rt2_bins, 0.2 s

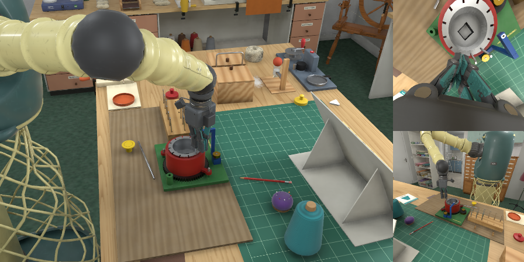R 605 -372 161, 0 1 -100, 94 35 0, 2. Base. Camera 218 -1276 919, 31 75 -58, 92 -38 0

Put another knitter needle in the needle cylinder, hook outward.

0 128 128 126 128 128 128 255 128 128 128
